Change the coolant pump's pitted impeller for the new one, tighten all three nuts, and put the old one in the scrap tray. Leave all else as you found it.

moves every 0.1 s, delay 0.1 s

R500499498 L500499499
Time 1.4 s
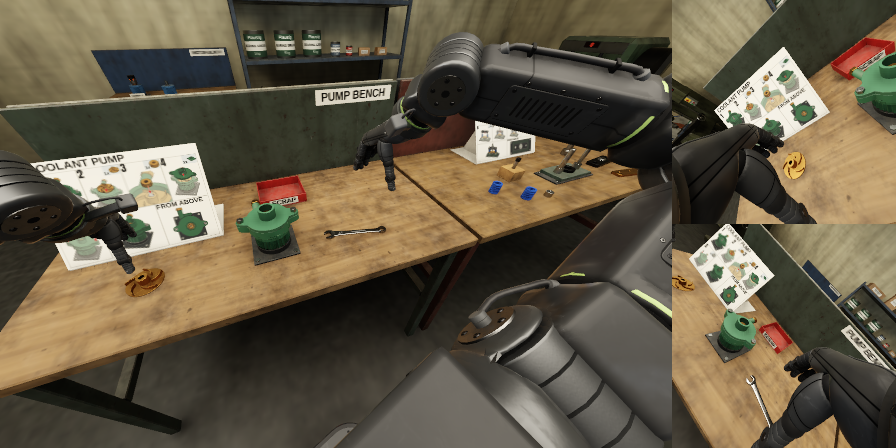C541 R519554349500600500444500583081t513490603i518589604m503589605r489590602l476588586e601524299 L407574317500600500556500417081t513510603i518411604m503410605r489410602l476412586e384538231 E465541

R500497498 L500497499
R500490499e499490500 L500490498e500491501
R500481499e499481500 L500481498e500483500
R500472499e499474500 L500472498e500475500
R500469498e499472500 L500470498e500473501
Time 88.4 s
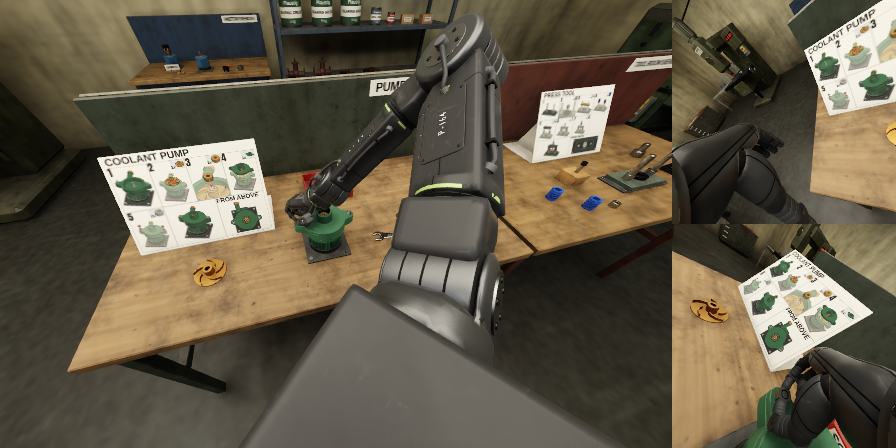C547 R473618360491600500414492551006t514526590i516550591m506538553r492535548l482534543e545520342 L381572280500600500582500442081t513510603i518411604m503410605r489410602l476412586e390535191 E444548

R499498497507434498500i501492496r500501499l500501500
R499498497507434500500e504529509
R500499497507434502500
R500499497507434503500
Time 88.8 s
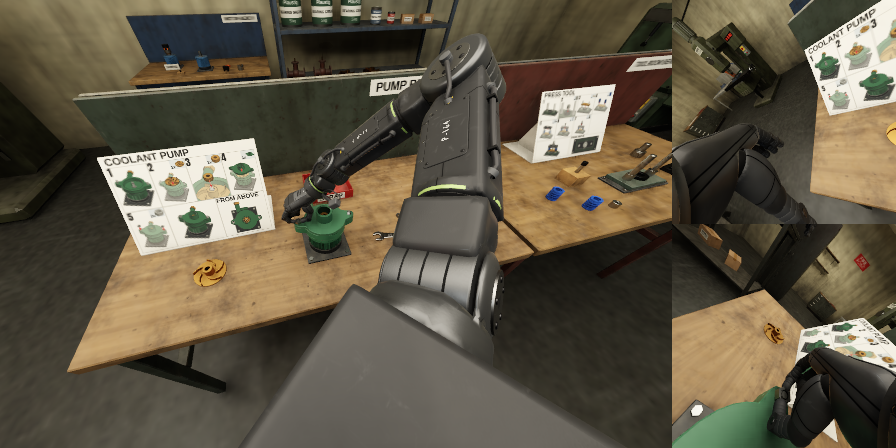C548 R473618360491600503407493465006t515525590i515550591m506538553r492536547l482535543e548528344 L381572280500600500582500442081t513510603i518411604m503410605r489410602l476412586e390535191 E444548

R500499497506435504500
R500499497504435505500
R501499496503435506500
R501499496501447506500e452502507
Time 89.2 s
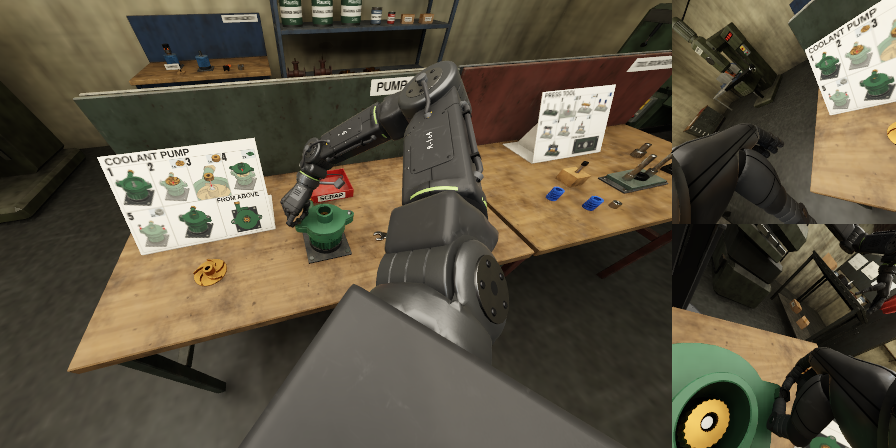C547 R473618359486599501449494414006t515526590i515550591m506538553r492536547l482535543e542534348 L381572280500600500582500442081t513510603i518411604m503410605r489410602l476412586e391535191 E444548

R500499497500467504500e465498503
R500499497t500504498i501496498
Rt500499500i500500501
R501499498501501500500i500501500
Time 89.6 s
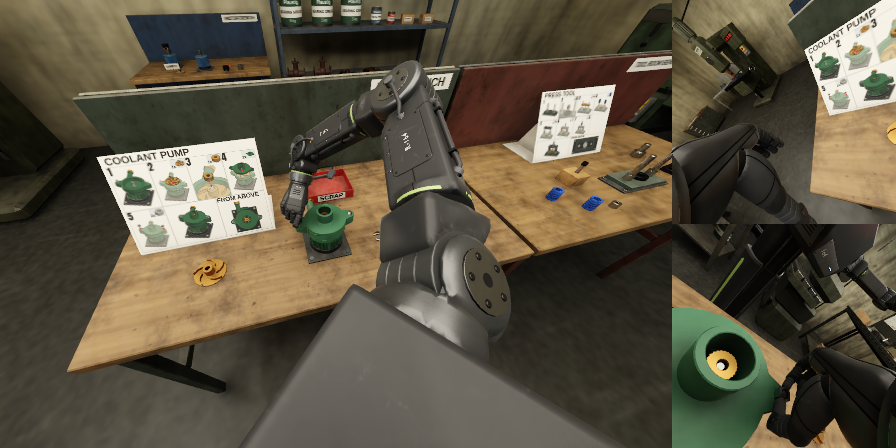C547 R473618359482598495485493401006t515526590i515550591m506538553r492536547l482535543e531534349 L381572280500600500582500442081t513510603i518411604m503410605r489410602l476412586e391535191 E444548

Rt500498500i500502500
R500499499500516499500t500498500i500502499
R500499499499536496500t500496500i500503500
R500499500498554495500t499495500i499505500m500499504r500499503l500500502
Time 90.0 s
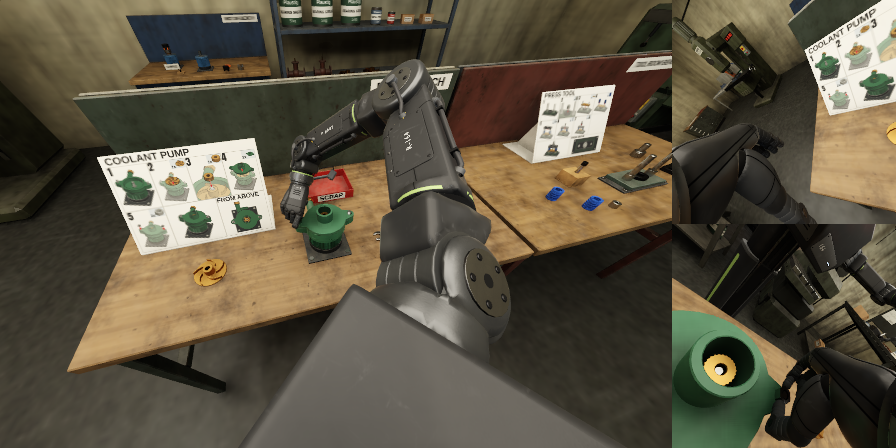C547 R473618359483599498470493405011t515522590i515553591m506538553r492536547l482535543e534533349 L381572280500600500582500442081t513510603i518411604m503410605r489410602l476412586e391535191 E444548

R501499500496563494500t499497500i499505500m500498506l500498504
R501499499495566496500t499499501m500498506r500498504l500499503
R501499499494567497500m500500505r500499505l501499504
R501499499493567498500m500501504l501499503
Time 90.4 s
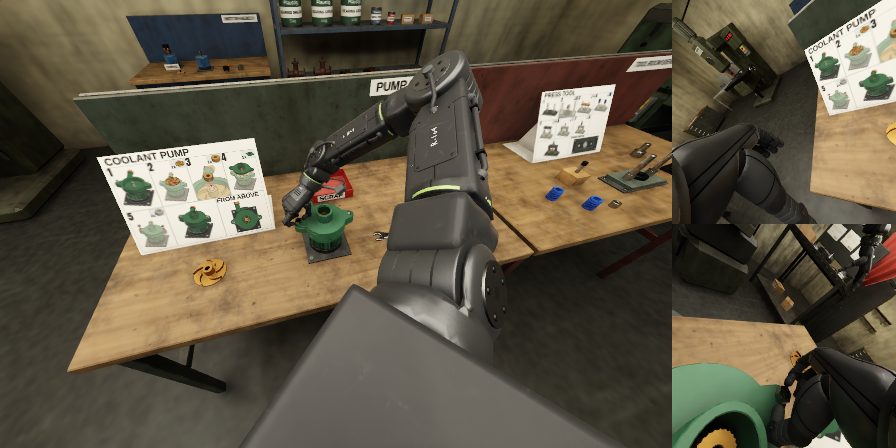C547 R473618360490599503413493451015t514520590i514558591m506536559r492534552l482534547e546529345 L381571280500600500582500442081t513510603i518411604m503410605r489410602l476412586e390535191 E444548

R502499500493567499500
R502499500493567500500r500500502
R503499500493567501500l500500501
R504499499493567503500
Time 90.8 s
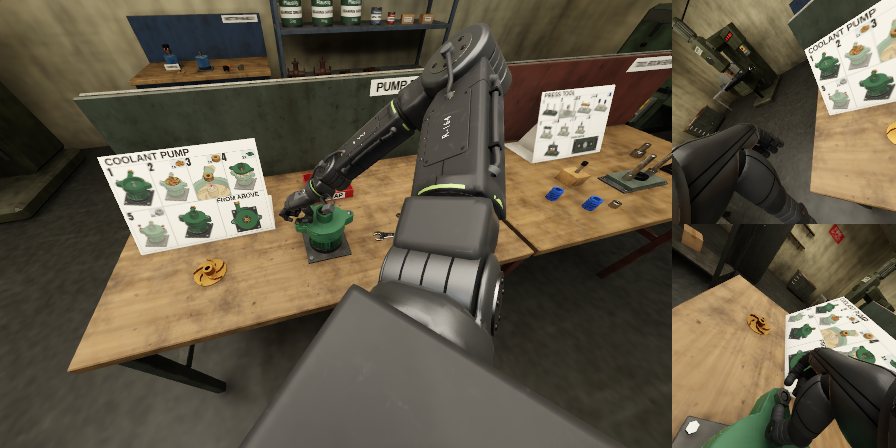C547 R473618360493600501402493518015t514520590i514558591m506537562r492534555l482533549e548523343 L381572280500600500582500442081t513510603i518411604m503410605r489410602l476412586e390535191 E444548

R504500498494567504500
R504500498495567504500e491515509
R504500497496566505500t500501500e482519512
R504500497497567506500e469518514
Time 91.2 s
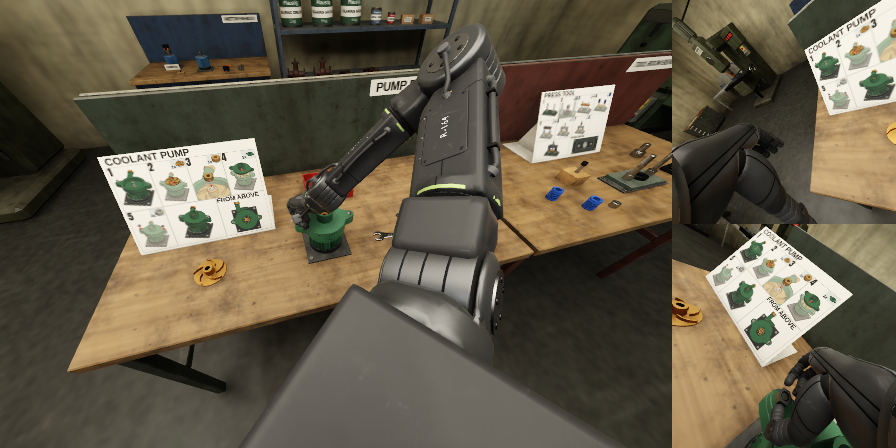C547 R473618361488599501444493583015t514520591i514558591m506537562r492534555l482533550e547523343 L381571280500600500582500442081t513510603i518411604m503410605r489410602l476412586e390535191 E444548

R504500496499566507500e453512512
R502500496500553505500e451502508
Re461495502
R501500497501513501500
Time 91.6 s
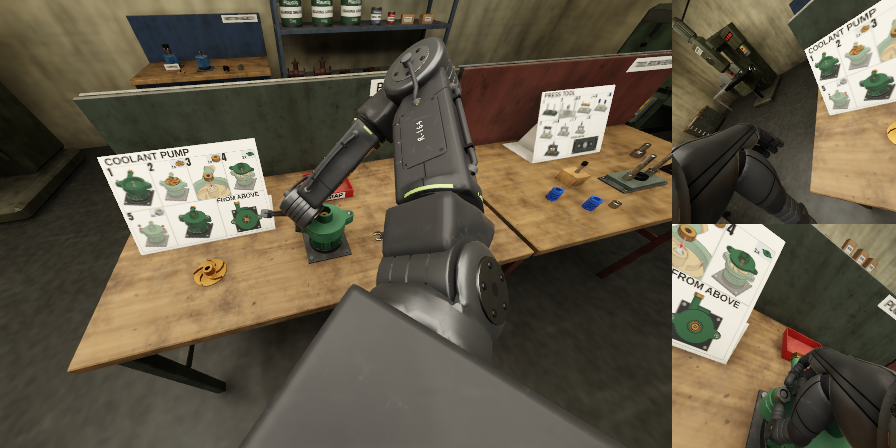C547 R474618360484598508511493599014t514521590i514558591m506537562r492534555l482533550e535527347 L381572280500600500582500442081t513510603i518411604m503410605r489410602l476412586e391535191 E444548

hold
Rt501504500i501496500
hold
R500499499500499500500t500501500i500496501
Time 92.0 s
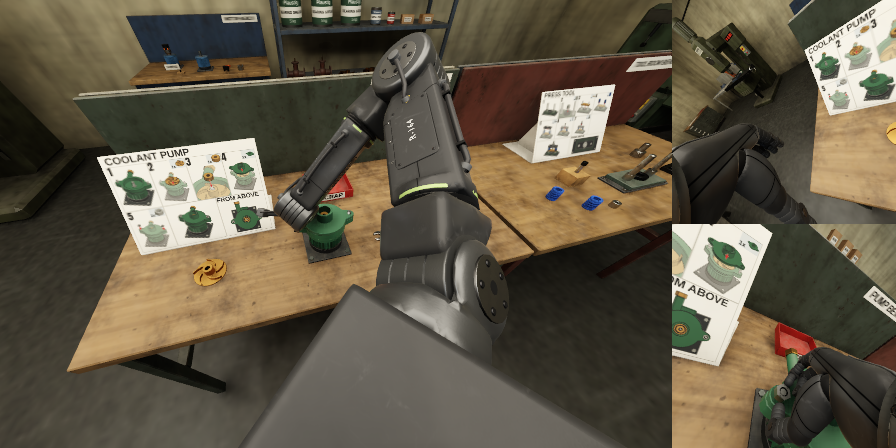C547 R474618360484598510517493598012t514522591i515555591m506537562r492534555l482533550e530526347 L381571280500600500582500442081t513510603i518411604m503410605r489410602l476412586e390535191 E444548

R500499500500498500500t500499500i500496501
R500500500i500495500
Rt500500499i500499499
Rt501504499i501498498m500500499r500500499l500500499
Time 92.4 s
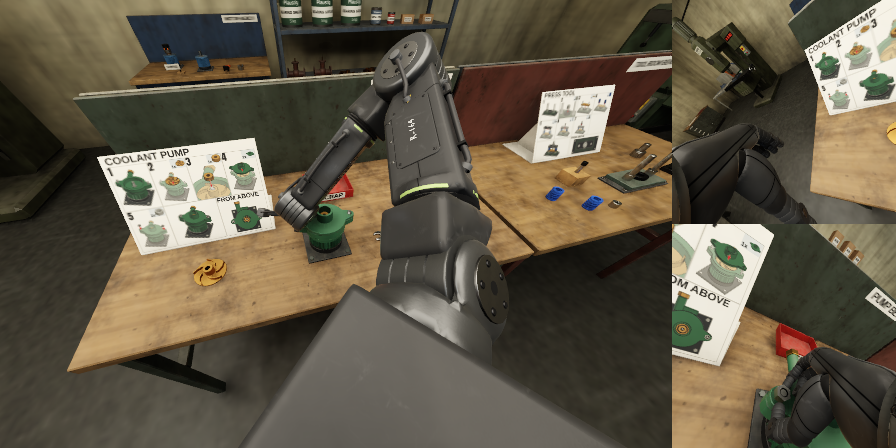C547 R474618360484598510516493599011t514521591i515552592m506537562r492534555l482533550e531525347 L381571280500600500582500442081t513510603i518411604m503410605r489410602l476412586e390535191 E444548

Rt501506498i501497497m500500497r500500498l500500498
Ri501496498r500500497
Rt500504499i500495498m500500497l500500498
R500498499500495500500m500500497r500500498l500500498
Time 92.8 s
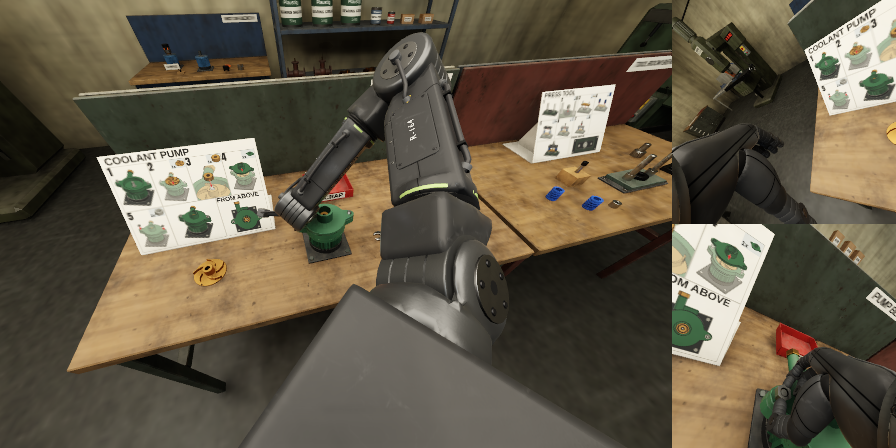C547 R474618360484598510515493599007t515525589i515552591m506537559r492534553l482533548e530526347 L381571280500600500582500442081t513510603i518411604m503410605r489410602l476412586e390535191 E444548

R500498500500476497500t500504499i501494498r500500498e518495497
R499498500500456495500t500505498i501493497m500500498l501501498e533492494
R499498500502441493500t501507498i502492497m500500498r500501498e537488490
R499498500503436493500t501508497m500500498e532485489
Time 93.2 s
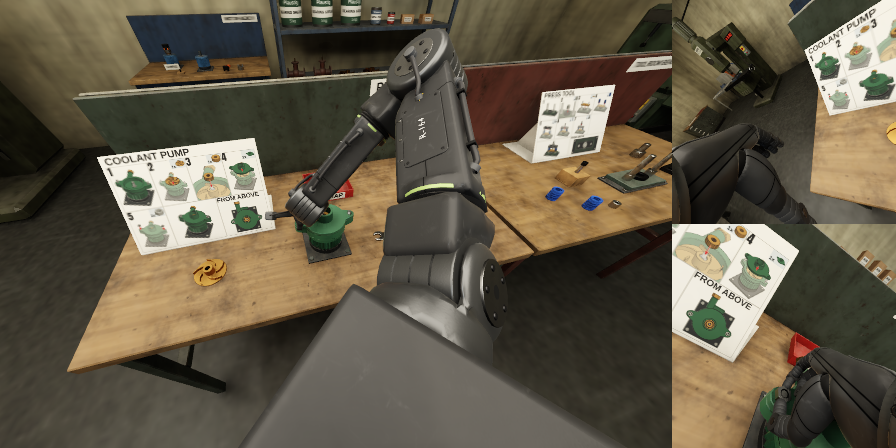C547 R474618360485599504484493599006t514526590i515551591m506537557r492533551l482533546e536525346 L381572280500600500582500442081t513510603i518411604m503410605r489410602l476412586e390535191 E444548

R499498499504434494500t501509497i501491497r500501498l500501499
R499498499505434495500t502510496i501491496m500500498l500500498
R499499498506434496500m500501498r499501498l500500498
R499499498507434496500
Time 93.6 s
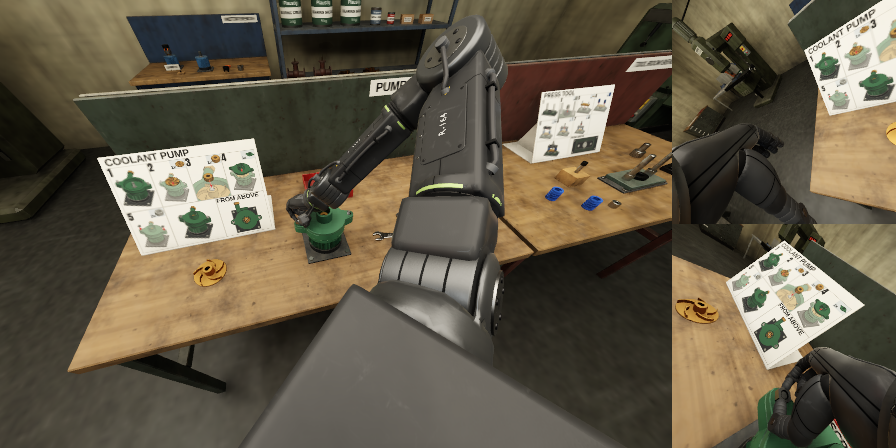C547 R473618360491600500420492559006t514525590i515550592m506537554r492535549l482534544e545521343 L381572280500600500582500442081t513510603i518411604m503410605r489410602l476412586e390535191 E444548

R499499497507434498500
R499499497507434499500e503524508
R499499497507434501500r500501499l500501500
R500499497507434502500
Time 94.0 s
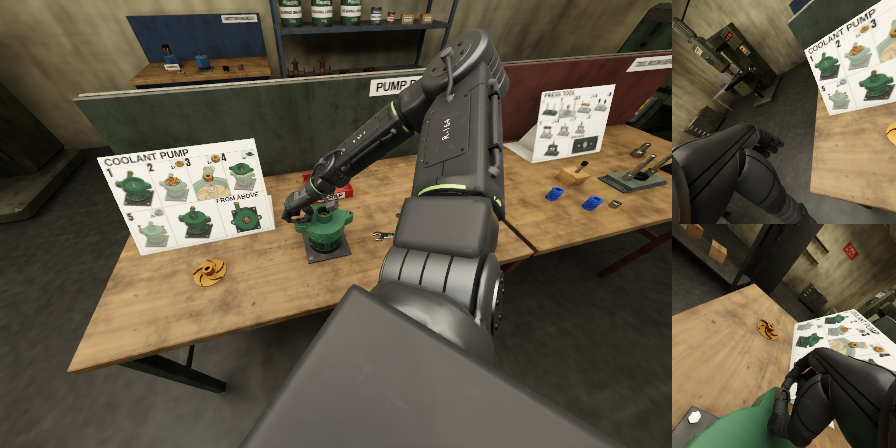C547 R472618360492600502402492484006t515525590i515550591m506538553r491535548l482534543e548524343 L381572280500600500582500442081t513510603i518411604m503410605r489410602l476412586e390535191 E444548

R500499497507434503500
R500499497506434505500
R500499497504434506500
R500499496502439506500e450505508
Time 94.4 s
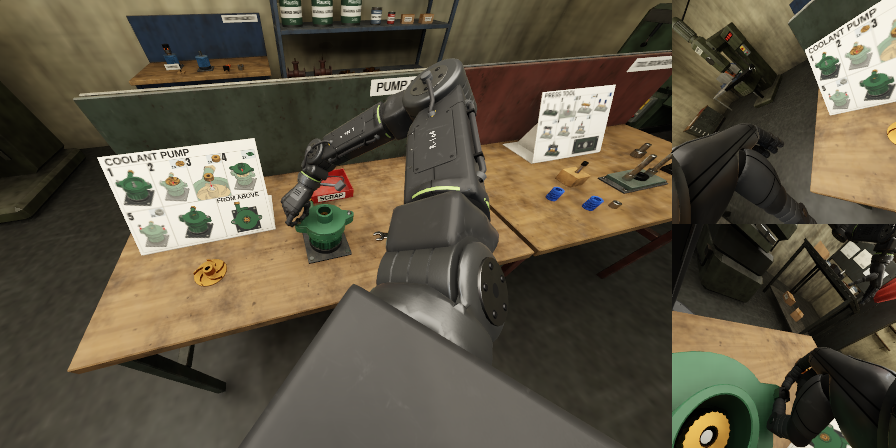C547 R473618359485599502450494414006t515526590i515550592m506538553r491536547l482535543e540534348 L381572280500600500582500442081t513510603i518411604m503410605r489410602l476412586e391535191 E444548

R500499497500457504500e459500504
R500499497500477502500t500507497i501493497
R500499497500492501500t500502499i500498499
R501499498500499501500t500499500i500501500e494498500
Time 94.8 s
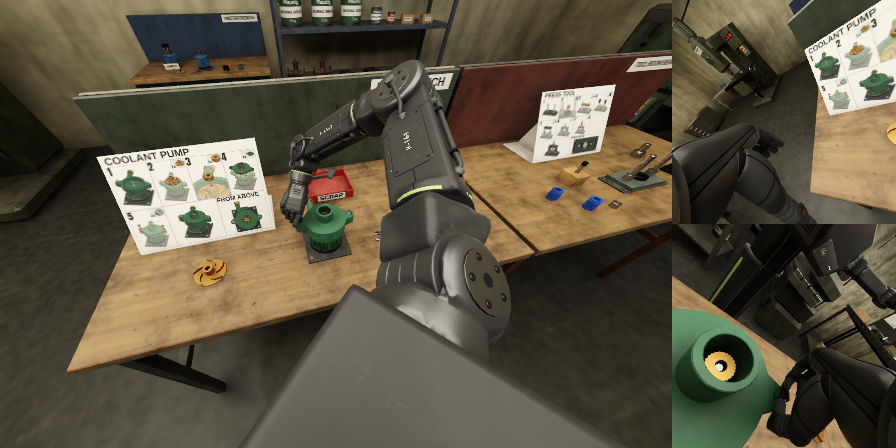C547 R473618359482598496485493401006t515525590i515550592m506538553r491536547l482535543e531534349 L381572280500600500582500442081t513510603i518411604m503410605r489410602l476412586e391535191 E444548

R500499498500502500500t500499500i500502500
R500499498500508499500t500498500i500502500
R500499498500526497500t500497500i500502500
R500499499499545495500t499494500i499506500m500499502r500500501l500500501
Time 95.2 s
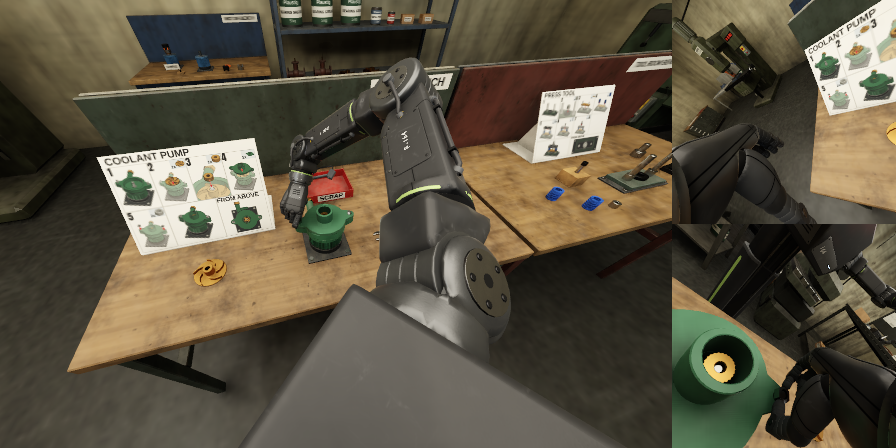C547 R473618359483598497476493403010t515523590i515553592m506538553r491536547l482535543e532533349 L381572280500600500582500442081t513510603i518411604m503410605r489410602l476412586e391535191 E444548

R500499500497559495500m500499505
R501499500496565495500t499498500r500498505l500498504
R501499499494566496500t500501500m500500505r500499503l500499503
R501499499493567497500t500502500m500500505l501498503
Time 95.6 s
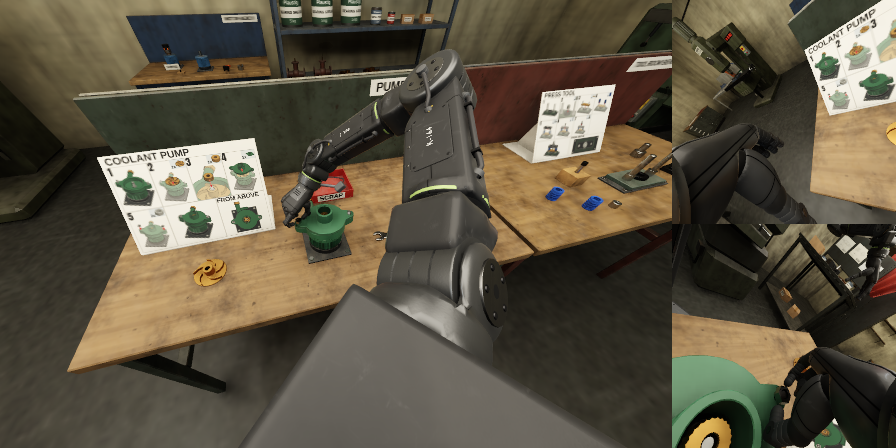C547 R473618360490599503418494443016t514519590i514558592m506537558r491534551l482534546e544529346 L381571280500600500582500442081t513510603i518411604m503410605r489410602l476412586e390535191 E444548

R501498499493567499500r500500502l501499503
R502499500493567500500
R503499500493566501500
R504499500493566501500r500500502l500500501
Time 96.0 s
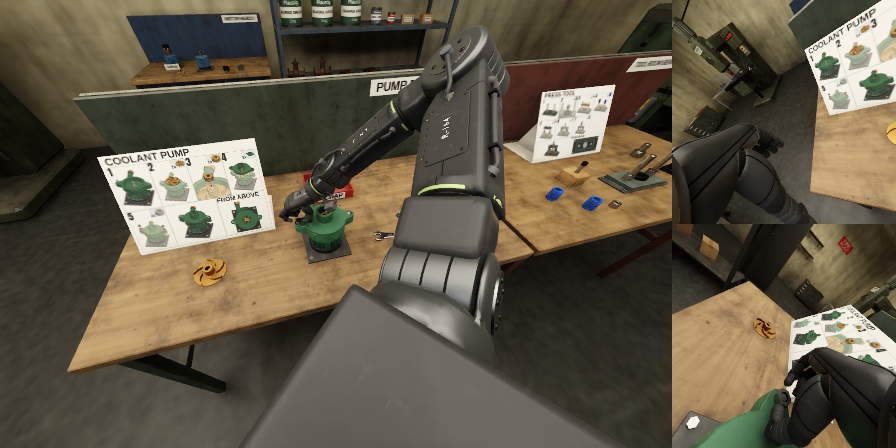C547 R473618360492600501401492509015t514520590i514558592m506537562r492534553l482533549e548523343 L381572280500600500582500442081t513510603i518411604m503410605r489410602l476412586e390535191 E444548

R504499499494566503500l500500501e494499501
R504500499495566504500
R503500498496566505500e487519511
R503500497496566506500r500499501e476521514
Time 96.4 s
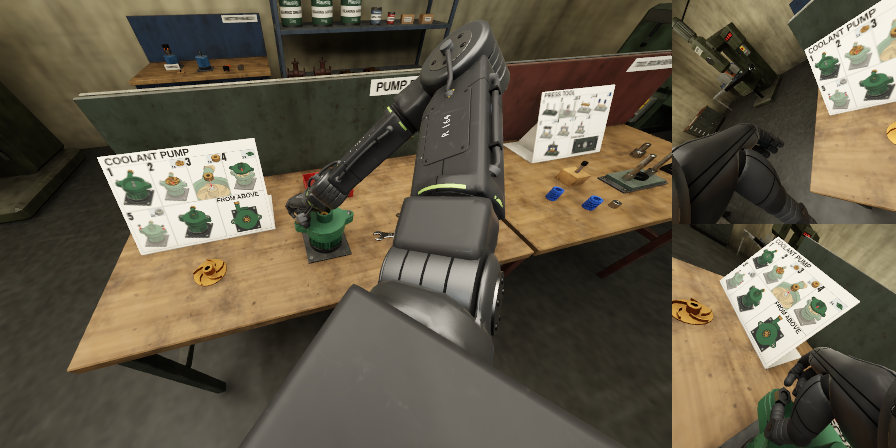C547 R473618361489599500436492577015t514520590i514558592m506537562r492534555l482533550e547522343 L381571280500600500582500442081t513510603i518411604m503410605r489410602l476412586e390535191 E444548

R503499497498567506500
R502500496499561506500e448506510
R500500495500542504500e454497505
R499500496e468492500
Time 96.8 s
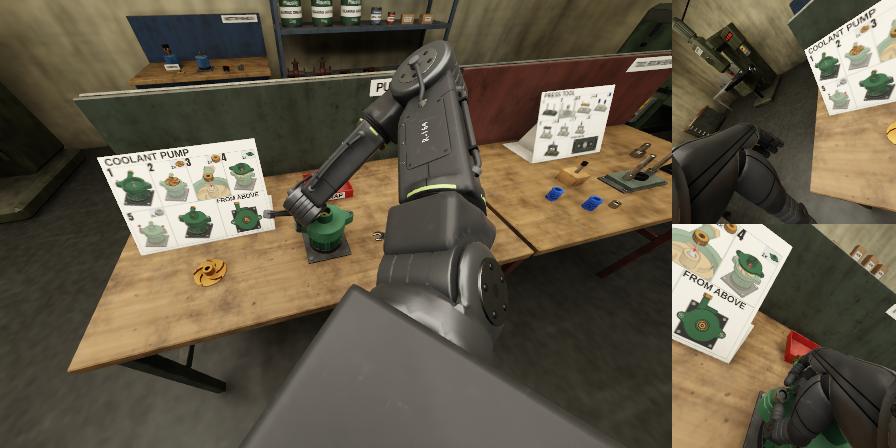C547 R474618360484598508511493599015t514520590i514558592m506537562r492534556l482533550e534527347 L381572280500600500582500442081t513510603i518411604m503410605r489410602l476412586e391535191 E444548

hold
R501499499500502500500t500503500i500496500
R501499499500500500500t500505500i500495500
Ri501495500
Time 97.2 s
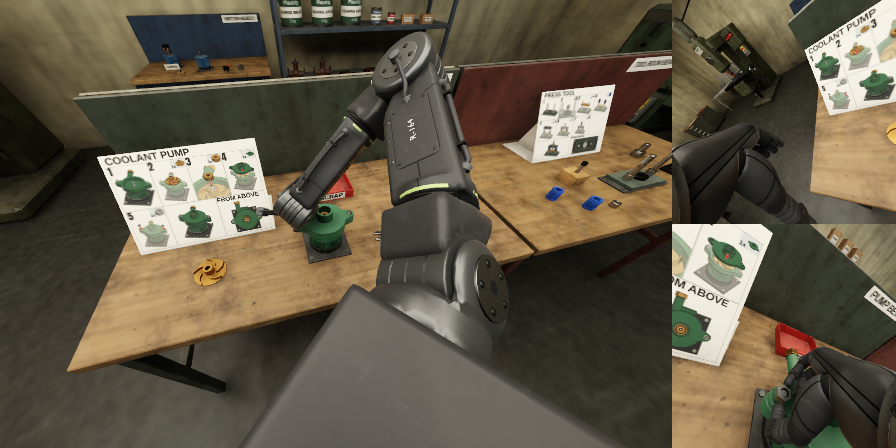C547 R474618360484598510518493598011t514523590i514555592m506537562r492534556l482533550e530525347 L381571280500600500582500442081t513510603i518411604m503410605r489410602l476412586e390535191 E444548

R500499498500498500500i501495500
Rt500502500i501495500
Ri500500499
Rt500498500i500498499
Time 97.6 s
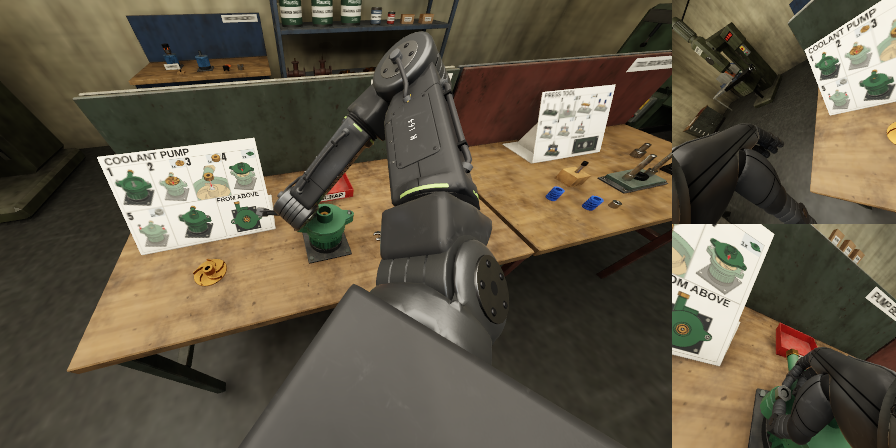C547 R474618360484598509516493598007t514525591i515553593m506537562r492534556l482533550e531525347 L381571280500600500582500442081t513510603i518411604m503410605r489410602l476412586e391535191 E444548

Rt500502498i501494497m500500499r500500499l500500499
Rt501506497i502490496m500500497r500500497l500500498
Rt501509496i502489494l501500498
R500499498501499500500m500500497l501501498
R500499499501486499500t501509497i502489495m500500497r500500498l501501498
